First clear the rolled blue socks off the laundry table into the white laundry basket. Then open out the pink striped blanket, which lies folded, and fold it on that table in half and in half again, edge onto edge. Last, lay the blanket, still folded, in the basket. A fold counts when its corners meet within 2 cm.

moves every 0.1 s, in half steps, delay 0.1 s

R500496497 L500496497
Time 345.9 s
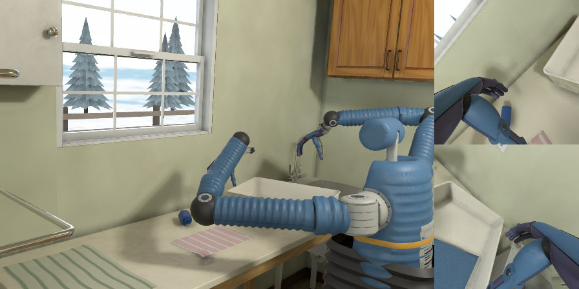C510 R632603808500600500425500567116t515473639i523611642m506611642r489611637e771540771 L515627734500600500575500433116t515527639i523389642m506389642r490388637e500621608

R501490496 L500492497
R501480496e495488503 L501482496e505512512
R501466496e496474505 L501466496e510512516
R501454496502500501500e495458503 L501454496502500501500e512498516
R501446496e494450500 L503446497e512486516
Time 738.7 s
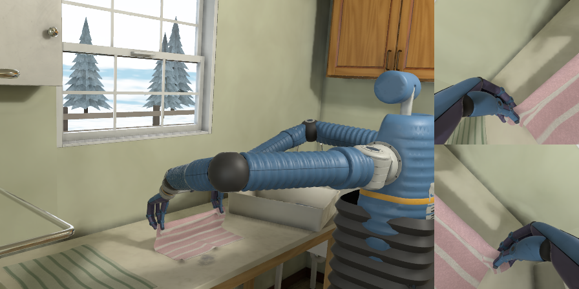C510 R511655713501600499426502567000t515528645i523545642m506543643r490542637e623563771 L452655649501600499575498434002t515470644i524453643m505454642r489457639e517566524

R469498536e488514490 L463496531503500503500
R470500532e489512491 L467500532
R475504529e488516490 L473506525
R480504523e485512487 L480504520
R491504513e489510491 L489502509
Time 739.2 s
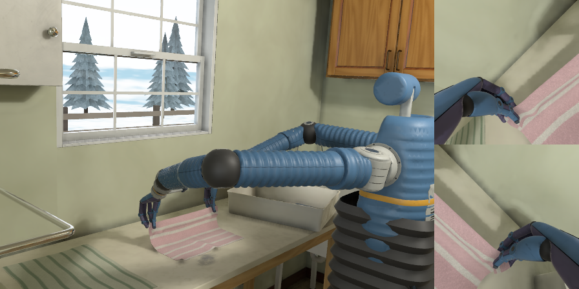C510 R503657721500600500426501567000t515529645i523545642m506543643r490542637e622566770 L443657657501600500575500434002t515470644i524453643m505454642r489457639e512566534

Re492506493 L497496503
hold
hold
hold
R495508509 L493508508498500499500
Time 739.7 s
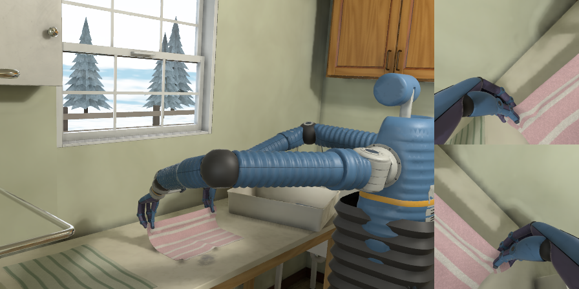C510 R502657722500600500426500567000t515529645i523545642m506543643r490542637e621567769 L442657658500600501575500434002t515470644i524453643m505454642r489457639e511566536

R484520518497500497500 L483520517495500496500
R478530526492500491500 L475530523491500492500
R476532527486500485500 L473532525486500488500
R478532526483500483500 L475530523483500483500
R480532523483500483500 L478530523482500481500
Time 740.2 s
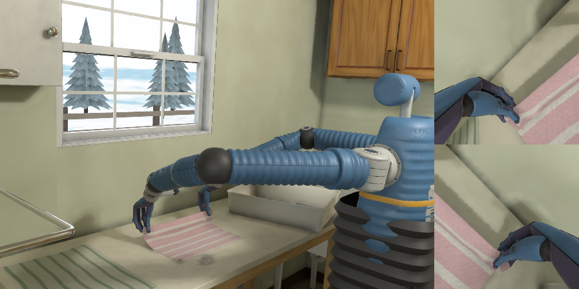C510 R496665727508599493426511567000t515529645i523545642m506543643r490542637e619573767 L436664662508599493574489434002t515470644i524453643m505454642r489457639e507567547

R483528520486500485500 L481528518486500485500
R487526518489500488500e477534469 L486524517491500489500
R490524515492500491500 L488522511492500493500
R491520513494500495500 L489518509494500495500
R496512507 L495512506
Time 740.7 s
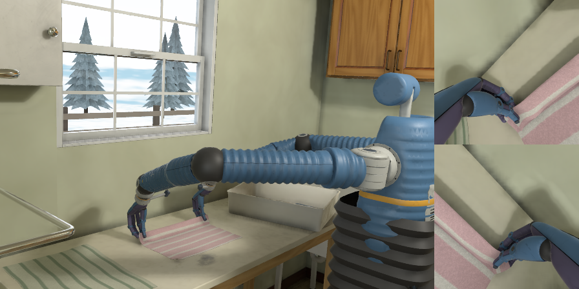C510 R492673731520596482428527565000t515528645i523545642m506543643r490542637e615581762 L432672666520596483572474436002t515470644i524453643m505454642r489457639e503570563

hold
hold
hold
Rt500510499i498495497m500498497r500503501 Lt501487499i498505497m500502498r500498499
R503498503t500499500i500507500m501510499r499514502 L500494500t500500501i499494499m501491500r500487500
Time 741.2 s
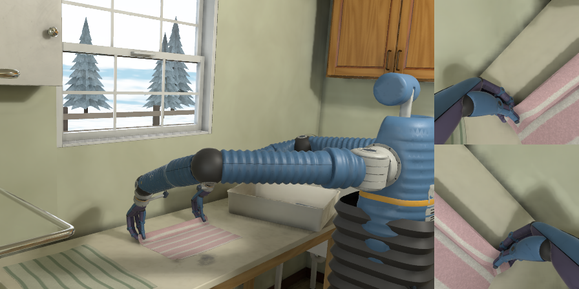C510 R491674731520596481429528564001t515528645i523545642m506543643r490542637e614583761 L431674667521596482572472436002t515470644i524453643m505454642r489457639e503572566

R502496504t500487500i500520501m500523500r500520501 Lt500514501i500483500m501480500r500481500
Rt499483499i500518499m500520500r500523500 L502494501t500520500i500478500m500484499r501479500
R502494501t499485499i500519500m500515500r501513499 L503494503i500482500m500484500r501487499
Rm500509499r500511499 L502492504r500489499
R502494501t500497500i500505500m500506500
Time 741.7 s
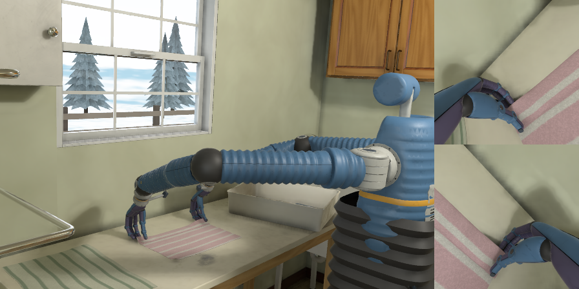C510 R491674732520596481429527564039t515514644i523568642m506566642r490567638e614583761 L431674667521596482572472436041t515487644i523430642m506432642r490433638e503572566

R502492501 L502492501
R499482502 L500482503r500499500
R497472503 L499470507
R495466506 L499464510e497490519
R496466507 L499464510
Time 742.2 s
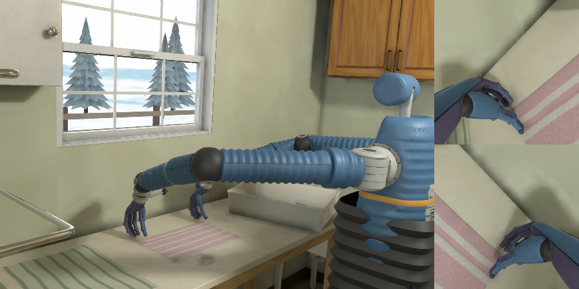C510 R490670732520596481429527564044t515512644i523571642m506571642r489572637e614582761 L430670668521596482572473436045t515488644i523429642m506429642r489428637e503571567

R496466505503500503500 L498466509502500504500
R495466506506500508500e491482492 L496466507506500508500
R495464506514500515500 L495464506514500515500
R495462509519500521500 L495462506519500521500
R495464506517500520500 L495466506517500520500
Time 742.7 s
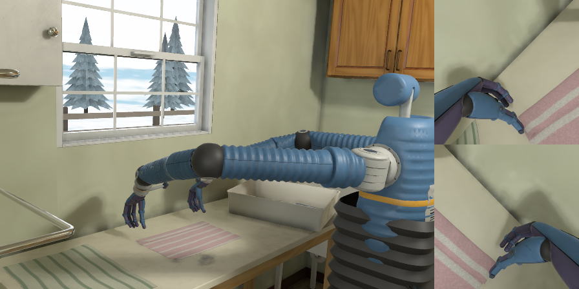C510 R487662735513598488427518566044t515512644i523571642m506571642r489572637e614576762 L428662671513598489574483435045t515488644i523429642m506429642r489428637e503567564

R496472507514500515500 L498472506514500515500
L499484504
R502494504503500503500 L502492501503500503500
L503496503
hold
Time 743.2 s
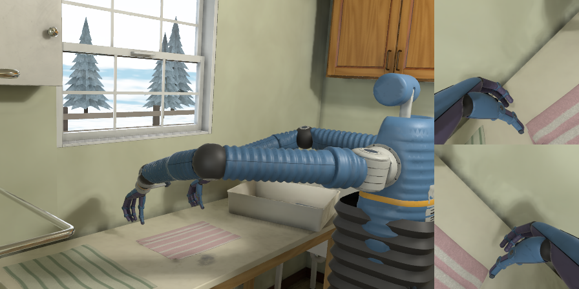C510 R486658736504600497426505567044t515512644i523571642m506571642r489572637e616572764 L426658673504600497575495434045t515488644i523429642m506429642r489428637e504566558

hold
hold
hold
R504496498 L506496500
hold
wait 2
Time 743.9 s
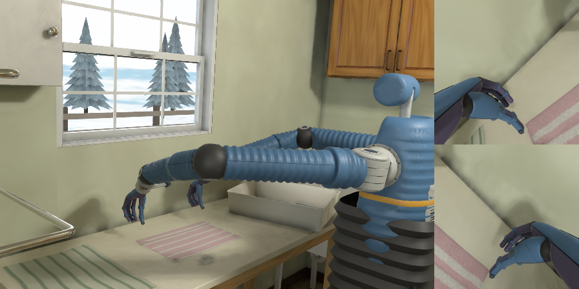C510 R486658736504600497426505567044t515512644i523571642m506571642r489572637e616571764 L426658672504600497575495434045t515488644i523429642m506429642r489428637e504566558

R517502486 L519502484
R535510472e502502501 L533510471e507502474
R547514461e506502505 L544514459e509502465
R548514457e506504505 L548514457
R551518457500500500500e506508505 L548518454
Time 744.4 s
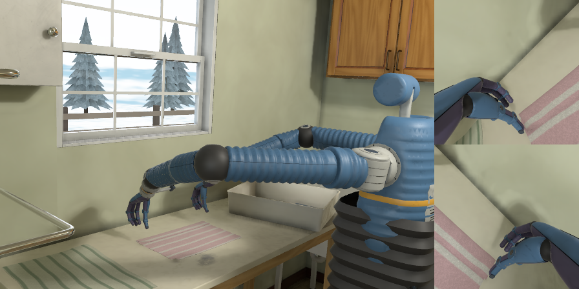C510 R493661730504600497426505567044t515512644i523571642m506571642r489572637e618570766 L433661666504600497575495434045t515488644i523429642m506429642r489428637e506566552

R549518458e506508505 L546518456500500500500
R548518460500500500500e505510504 L548516457
R547524458e502520501 L548522457500500500500
R537520466e495518496 L537518466
R528526477500500500500e491520492 L527524475
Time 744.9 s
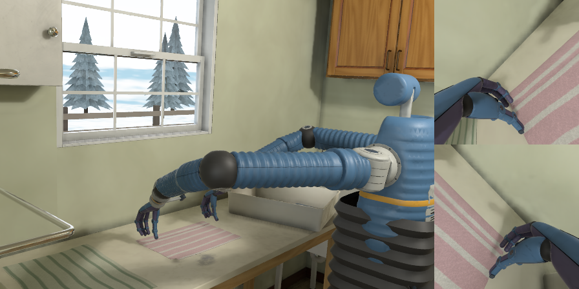C510 R504667719503600497426504567044t515512644i523571642m506571642r489572637e621571769 L444667655503600497575496434045t515488644i523429642m506429642r489428637e511568538

R516532488e494522492 L515532489e497516500
R505532497 L507534498e493510518
R502522501 L503522503
R504524501 L506522500
L504512498
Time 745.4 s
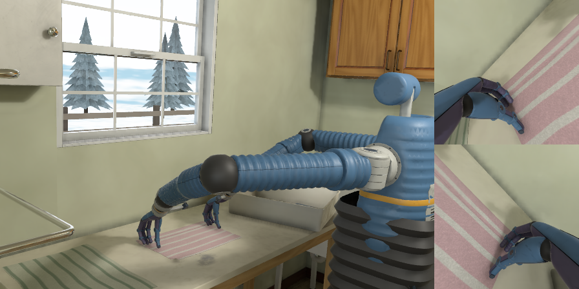C510 R507675717503600497426504567044t515512644i523571642m506571642r489572637e620575768 L446675653504600497575495433045t515488644i523429642m506429642r489428637e511570536

R504500498
hold
hold
Rt500502500i500499501m500499500r500498500 Lt500498500i500501500m500501500r500502500
R503500500498500499500t500505500i500496500m500495500r500495500 L501498498498500499500t500495500i500504500m500505500r500505500
hold
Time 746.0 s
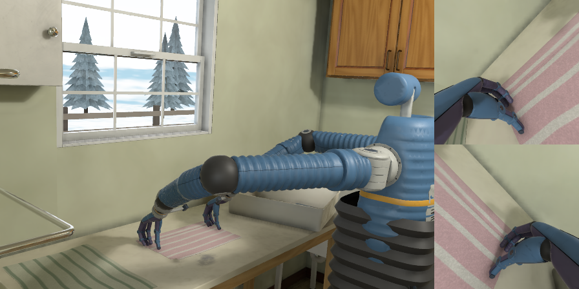C510 R507676717503600497426504567044t515512644i523570642m506570642r489571637e620577768 L447676653504600497574496433044t515488644i523429642m506429642r489429637e511571536

R503500500497500497500t500505500i500495500m500495500r500495500 L503500500498500499500t500495500i500504500m500504500r500505500
R503500500t500505500i500496500m500496500r500495500 L503498500498500499500t500495500i500504500m500505500r500505500
Rt500505500m500496500r500495500 L503498500497500497500t500495500r500505500
R502500501497500497500t500505500i500496500m500496500r500495500 Lt500495500i500504500m500504500r500505500
Rt500505500m500496501r500495500 L503498500498500499500t500495500i500503501m500504500r500505500
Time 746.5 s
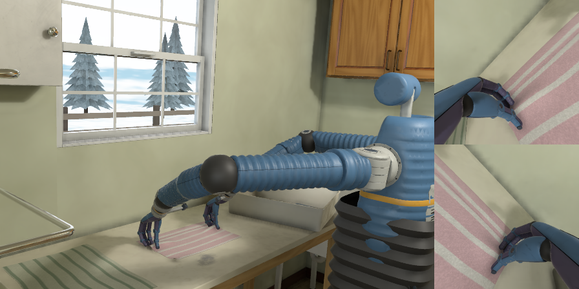C510 R507676717504600496426506567029t515520644i523564641m506563642r489563637e620577768 L446676653505600496574493433029t515481644i523436641m506437642r489437637e511571537

R502500501497500497500t500505500i500497501m500496501r500495500 L503498500497500497500t500495500i500503501m500504501r500505500
R503500500498500496500t500505500i500497501m500496501r500495500 L503500500497500497500t500495500i500504501m500504501r500505500
Rt500505500i500497501m500495500r500495500 L503500500497500497500t500495500i500505500m500505500r500505500
R504500498497500497500t500505500i500496501m500495500r500495500 Lt500495500i500505500m500505500r500505500
Rt500505500i500496501m500495500r500495500 Lt500495500i500505500m500505500r500505500
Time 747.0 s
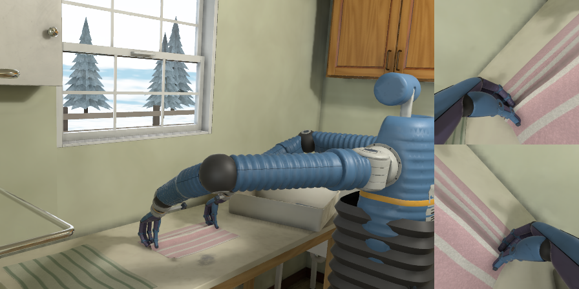C510 R507676717507600494426509567017t515526644i523558642m506556642r489555637e620577768 L446676653507600494574491434017t515475644i523443642m506443642r489445637e510571538

R503502500t500505500i500496501m500495500r500495500 Li500504500m500505500r500505500
Ri500495500m500495500r500495500 Lt500495500i500504500m500505500r500505500
Rt500504500i500495500m500494500r500495500 Li500505500m500505500r500505500
Rt501500500i500499500m500494500r500495500 L503500500i500505500m500506500r500505500
Ri500501500m500494499r500495500 Lt500501500i500505500m500506500r500505500
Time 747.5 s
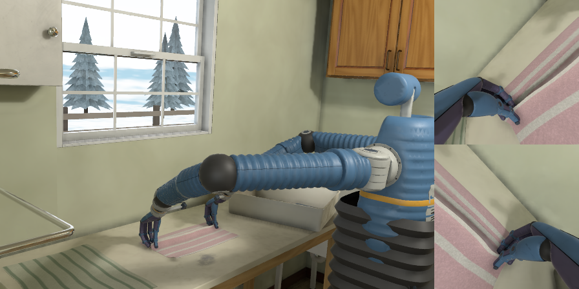C510 R507676717507599493426510567008t514527644i523551642m506549643r489547637e620577768 L446676653507600494574490434007t514472644i523449642m506450643r489453638e510571539

Rm500493499r500496500 Li500505500m500506500r500504500
Ri500499500m500498499r500499500 Li500505500m500506499r500503500
R506496500t501507500i499497499m500498498 L504496498i500506500
R506492500t501513500i499494498m499497498 L504490498t501499500i500502499m500501499
R503484500t501515499i499493497m499496497 L503482500t501493500i499503498m500502499
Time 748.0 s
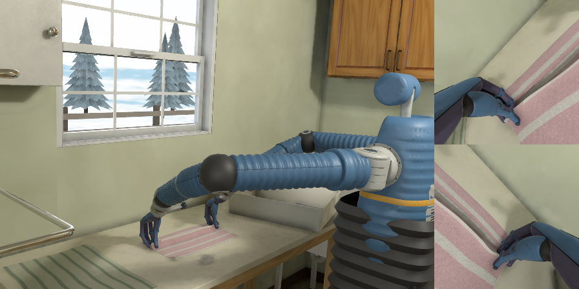C510 R507676717508599493426510567005t515529644i523550642m506546642r489543638e620577768 L447676652508599494574490434003t514474644i524456643m506457643r489458638e510571539

R503474500t501513499i499494498m500495498r500499500 L503474500t501487500i498504497m499504498
R503464500e494482495 L503464500t501484500i498506497m499505498
R504462501t501513499i499494498m500494498 L503462500t501485499
R503474500i499494498r500499500 L503472500
hold
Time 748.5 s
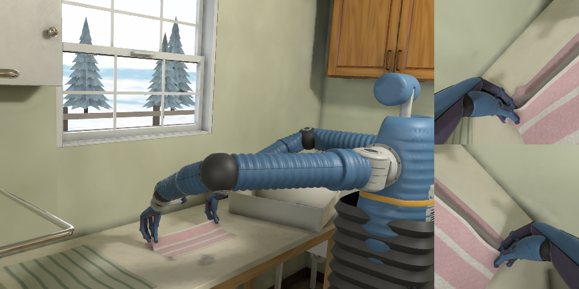C510 R507669717507599493426510567003t515530644i523549641m506546643r489543638e621573769 L446669652507600494574490434000t514471644i523455642m506456643r489458638e511569537

R502496501t501514499i499493498m499493497 Lt501486499i498507497m500506497
hold
hold
hold
L504494501
hold
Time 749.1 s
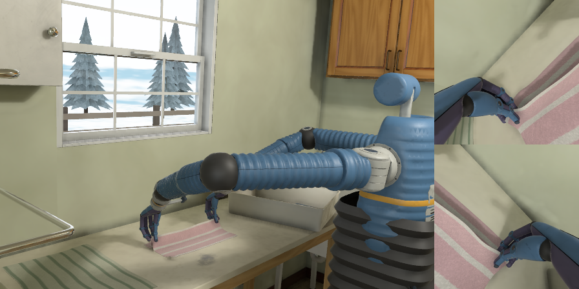C510 R507669717508599493426510567002t515530644i524548642m505546643r489542638e621573769 L446669652508600494574490434000t515471644i523455642m506456643r489458638e511569536

hold
hold
R505474497502500501500 L507474495
R510450495 L509450492502500501500
R512430492503498503500e502464501 L513432491503500503500e510482479
R515428489503500503500e500462497 L518426489503500503500e512480474
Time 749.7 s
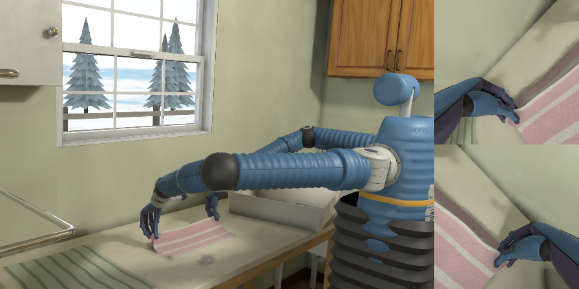C510 R507664716507600494426509567002t515530644i524548642m505546643r489542638e621570770 L447664652507600494574491434000t515471644i523455642m506456643r489458638e512568534

R517428486503500503500e501462498 L520426483e515484471
R523434483e503468500 L525432480500500503500i498508497
R527442478e501472498 L529442475
R529444475e503472500 L532442475500500500500
R534446473e503472497 L533446471t501485499e519504463
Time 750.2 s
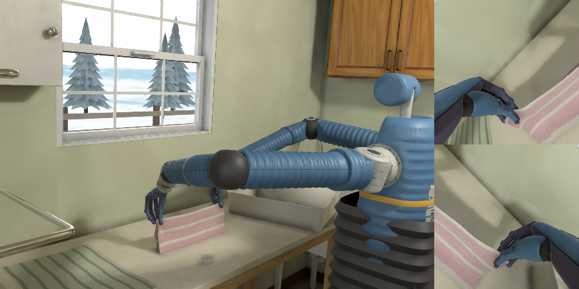C510 R512647712505600496426507567002t515530644i524548642m505546643r489542638e624560771 L452647647505600496575494434000t515471644i524456642m506456643r489458638e517564524

R534452473498500499500e503476497 L535450472497500497500e518508468
R529460475497500497500e501482496 L531460477e512506476
R521462481497500497500 L523460483
R513478491 L515478489500500497500
R507492498
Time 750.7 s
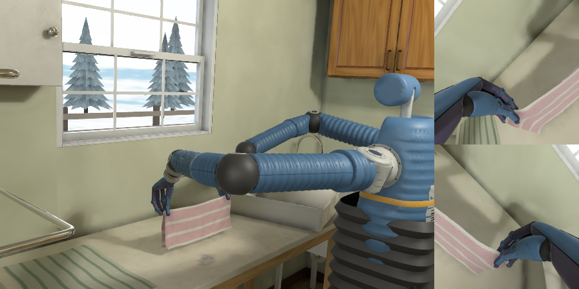C510 R519636706506600494426508567002t515530644i524548642m505546643r489542638e627552772 L460636641506600495575492434000t515471644i524456642m506456643r489458638e522565515

L502496501498500499500
hold
hold
L504496498
hold
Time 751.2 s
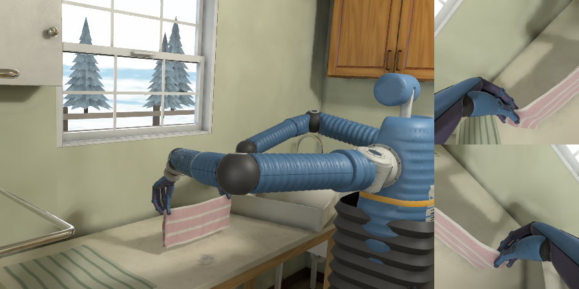C510 R519636706506600494426509567002t515530644i524548642m505546643r489542638e627552772 L460635640507600494575491434000t515471644i524456642m506456643r489458638e523564515

hold
hold
hold
L503496500
hold
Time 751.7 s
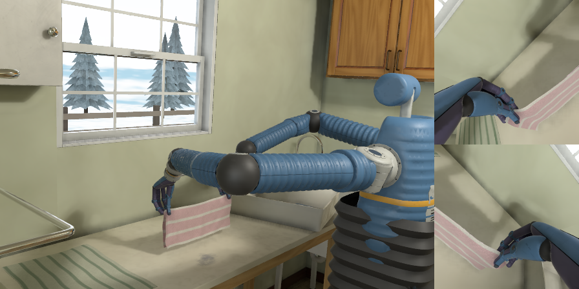C510 R519636706506600494426509567002t515530644i524548642m505546643r489542638e627552772 L460636640507600494575491434000t515471644i524456642m506456643r489458638e523564515

hold
hold
hold
R516504488502500501500 L519504487502500501500
R532512475 L532512475
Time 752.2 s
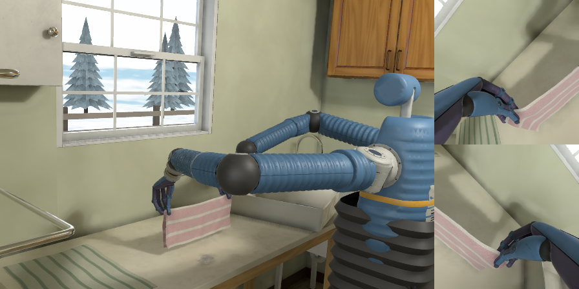C510 R519636706506600494426509567002t515530644i524548642m505546643r489542638e627552772 L460636640507600494575491434000t515471644i524456642m506456643r489458638e523564515

R540516466 L540516466
R536518470 L539516467
R525524480495500496500e490518494 L527522478495502496500
R512528492494500492500e490518494 L512528492492500493500
R494528510494500492500 L494528510492500493500
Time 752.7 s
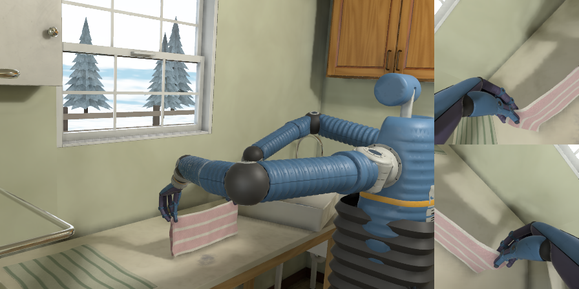C510 R527641699507600494426509567002t515530644i524548642m505546643r489542638e626554773 L468641633507600494574491434000t515471644i524456642m506456643r489458638e528568507

R478526523492500493500 L480526523494500492500
R470520532492500493500 L470520532494500492500
R467518535492500491500 L466516534492500491500e461482564
R463520537491500489500 L463518537489500491500e457482574
R460522537488500490500 L462520538488500490500e458482580
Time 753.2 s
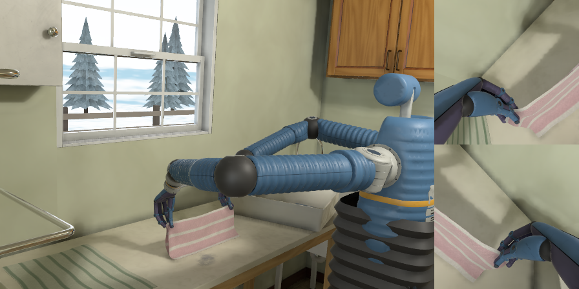C510 R522648703513598488427518566002t515530644i524548642m505546643r489542638e625561773 L463648637514598488573482435000t515471644i524456642m506456643r489458638e520566518

R462528538486500488500 L462530538488500487500
R462534538488500487500 L460532537486500485500
R462538538488500487500 L461536535486500485500
R464538535488500487500e472544471 L463536537488500487500
R467540535486500485500 L466540534488500487500
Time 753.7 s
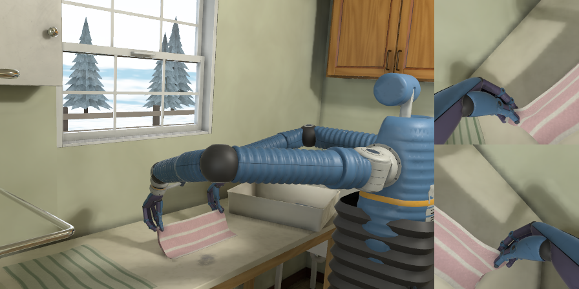C510 R510657713527593476430536562002t515530644i524548642m505546643r489542638e621571769 L452657647528593476570464438000t515471644i524456642m506456643r489458638e510563540

R466538534488500487500 L466538534488502487500
R468540531489500488500 L468536531488502490500e476518598
R471536530489500491500 L471534530489500491500
R475530526491500492500 L475530526491500492500
R479528524494500492500 L479528524492500493500
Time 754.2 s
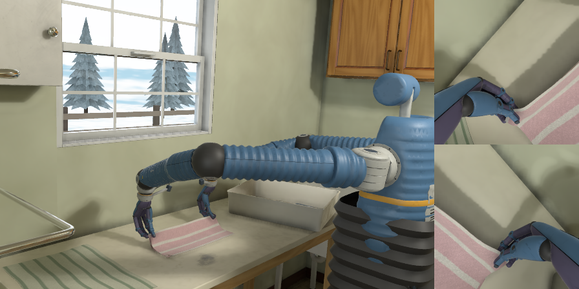C510 R501668721538586466436551557002t515530644i524548642m505546643r489542638e615583761 L443668655538586466564449443000t515471644i524456642m506456643r489458638e503567564

R480522520495500493500 L480522520494500495500
R481518518495500496500e476548455 L481518518495500496500
R491508511e485542468 L491508511
R502504504e489524480
L503492500
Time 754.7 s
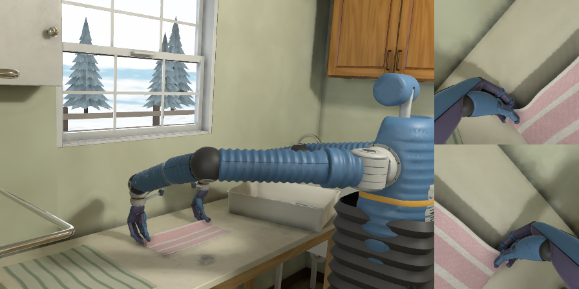C510 R496674726543582461439558554002t515530644i524548642m505546643r489542638e610592754 L437674660543582462561443445000t515471644i524456642m506456643r489458638e502572577

Ri498493497
hold
hold
R497488503503500503500e490510484 L497488503503500503500
R492478509508500507500e495514488 L492478509506500508500
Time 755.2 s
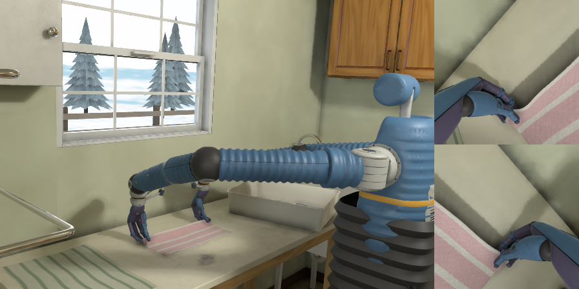C510 R496674726543582462439557555002t515530644i523548642m505546643r489542638e610592754 L437674660543582462561443445000t515471644i524456642m506456643r489458638e502572577

R488476514509500511500e495510490 L488476514508500509500
R488484516509500511500 L486480517509500511500
R486494517508500509500 L484492515508500509500
R487502515506500508500 L485502514506500508500
R488510514 L490510512
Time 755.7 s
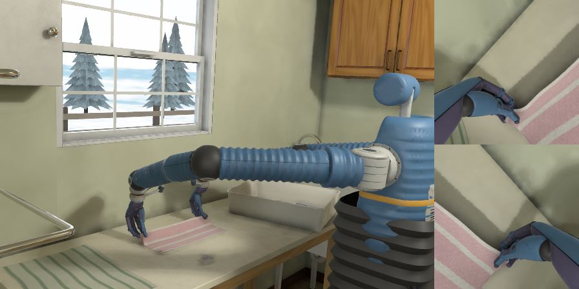C510 R492671730536587468435549558002t515530644i523548642m505546643r489542638e611592755 L433671664536587468565452442000t515471644i524456642m506456643r489458638e502571576

R491512511503500503500 L491512511503500503500
R496508505 L498508506
L502500501
hold
hold
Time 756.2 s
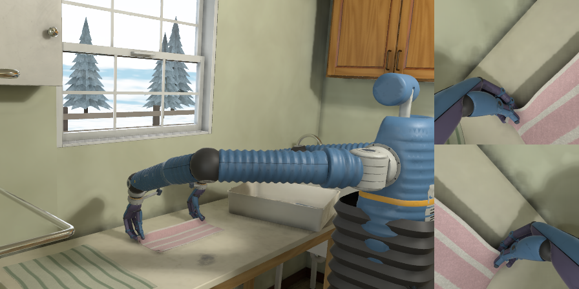C510 R489674732534589470434546559002t515530644i523548642m505546643r489542638e610594753 L430674666535589470566454441000t515471644i524456642m506456643r489458638e502573578

R504496501
hold
hold
R503498500 L502496501
hold
hold
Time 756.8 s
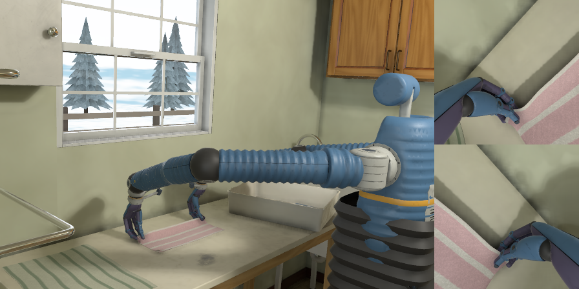C510 R489674732534589470434546559002t515530644i523548642m505546643r489542638e610594753 L430674667535589470566454441000t515471644i524456642m506456643r489458638e502573578

hold
R504494501
R507492498t501510500i499497498m500497498r500504501 L505490497t501491500i499501498m500500498r500494501e501502508
R510490495t500496501i500509500m501511500r500514501 L511488494t500512501i502481502m500486501r499478503e500498503
R511492494t500483500i500519500m501524499r500526501 L512490492t500532499i501466502m500464501r500457501
R509492492t500477499i500520500r500528499 L508490494t500537497i500464500m500461500r500457499
R508494494t500482499i500518500m500515499r500519499 L508492494t500528496i499477499
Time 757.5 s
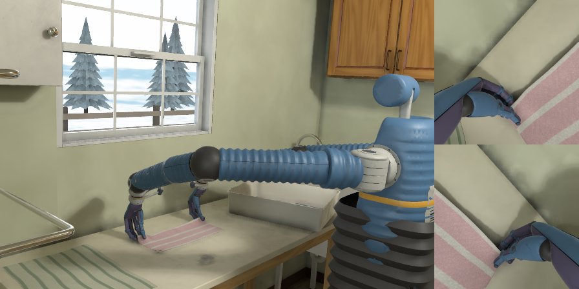C510 R490673732534589470434546559015t515527645i523556642m506556643r489555639e611594754 L431673666534589470566454441026t515481645i525439644m506442644r489437640e502572577

R508496497i500509500m500508500r500509499 L508498494i500479498m500486499
R508496497 L507500495i498482498m500485499r500495499
R504496498 Li498481498m500485499
R497494503 L499500502i498483499m500486499
R492494509e488498477 L493502508i500486500m500490500r501500500
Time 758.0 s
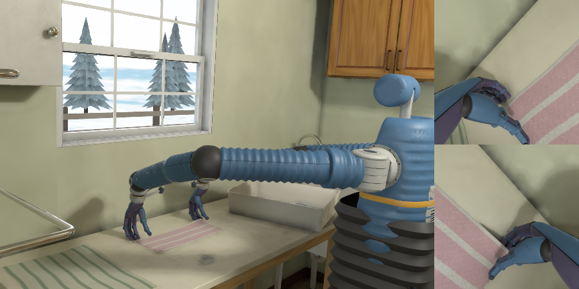C510 R492673731534589470434546559050t515509644i523574642m506574642r489575638e611594755 L432672665534589470567455440082t515508641i522412641m506411641r489407637e502571575

R487492515e482494471 L487500515r500501500
R483486517e481496467 L484494518m500494501r500501500
R484480515 L486486517m500497501
R488466514502500501500 L490472512499502502500i501493500m500499501
R496448507503500505500 L496452507502508504500i501498500m500504501
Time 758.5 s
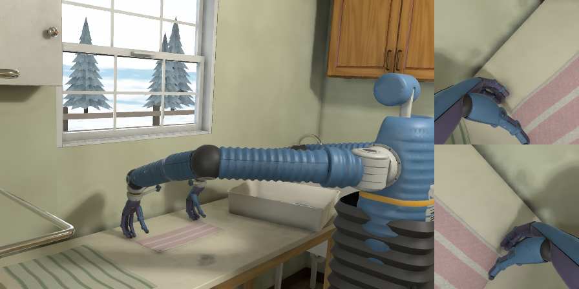C510 R488671733534589470434546559050t515509644i523574642m506574642r489575638e608592751 L429671668534589470566455440091t515509641i522404641m506403641r489408637e501571580

R506436500506500508500 L505438504508514507500i501508501m500506500
R518436489509500511500 L517436504509520508500i500509501m500506500
R529446475509496511500e519470530 L528444508509524508500t500501498i500508501e501482474
R544468461508490512500e530480539 L529464509510530504500
R557488449507484514500e534492543 L526482509511534502500t500503500
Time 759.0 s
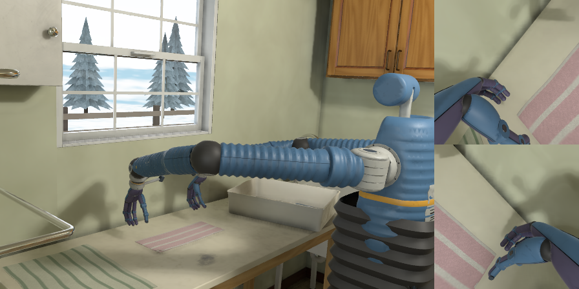C510 R489657733528593476430537561050t515509644i523574642m506574642r489575638e613584759 L430657670525592471560462429086t515508641i523407642m506408642r489408637e502566574

R567502441505482512500e536498541 L529496509511536499500t501499499
R569504438505482512500e532498536 L533496510511536499500t501497498
R571504437505482512500 L539498510511536499500
R572504435505482510500 L542498510511536499500t500499499
R572504435505484510500 L543498511511536499500
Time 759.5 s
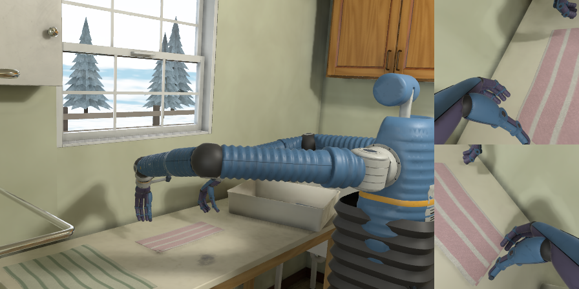C510 R504658718519597486418524551050t515509644i523574642m506574642r489575638e624581772 L437656673515595474533470410086t515509641i523408642m506408642r489408637e503568567

R571506437505484512500e521504518 L542498513511536499500
R571504440505482512500e518500516 L541502511511536499500
R571504437505482510500e514502512 L541498514511536499500
R572506438505482510500e512508510 L542500513511536499500
R572506438506482511500e510512506 L541500511511536499500e497522503
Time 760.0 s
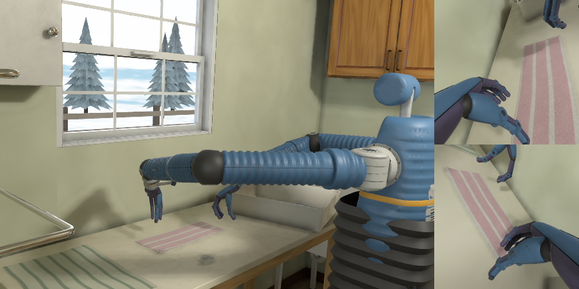C510 R522660702510599494408512539050t515509644i523574642m506574642r489575638e631581778 L447657677507598480501480402085t515508641i523408642m506408642r489408637e503572563

R568504440506484511500e507512504 L541498511511536499500e498518506
R563502443505486510500e503508500 L542496513511536499500e496518507
R549506458502488507500e502510501 L541502511510536498500e501524508
R534502473502492504500 L541502511510536498500e499524510
R516498488 L541500511511536499500e498522511
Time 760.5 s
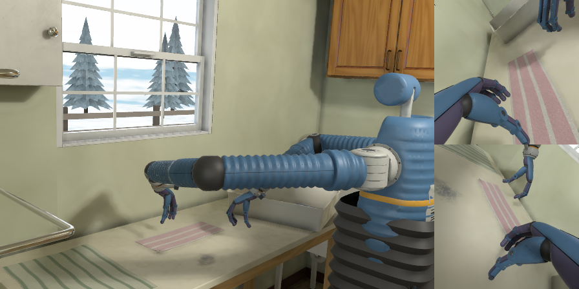C510 R537662688501600499404502527050t515509644i523574642m506574642r489575638e634582780 L456658680502599488472489405085t515508641i523408642m506408642r489408637e504577561

L538498511511536499500e498520514
R504498498500500500500 L530502508511536499500e500522513
L526502509511534499500
L529510509508526499500
L529514512503516500500
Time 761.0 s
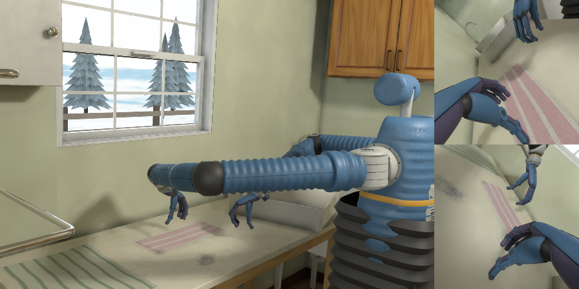C510 R540662686500600500403500524050t515509644i523574642m506574642r489575638e633583780 L465659683500600499439499420085t515508641i523408642m506408642r489408637e504581562

L527526515500508500500
L525538517
L521542516e499520523
L515536513e500516518
L511520509
